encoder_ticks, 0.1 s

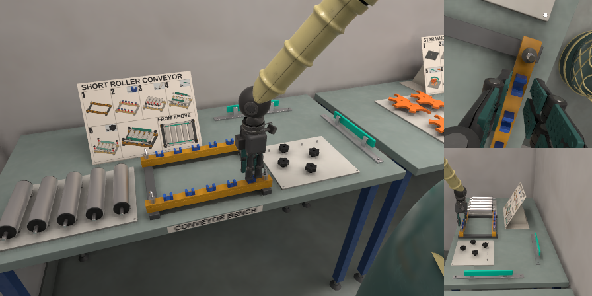R joints 138 6 24 112 -35 -36 -34, 669 -59 86, 0 0 -100, -98 19 0, 27. Torso joints 605. Base. Camera 67 340 659, 74 -37 -56, -45 -89 -2
3623,2113,2321,3323,1644,1641,1661,27,605,0,0,2048

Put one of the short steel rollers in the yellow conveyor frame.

3663,2137,2345,3321,1655,1586,1653,27,605,0,0,2048
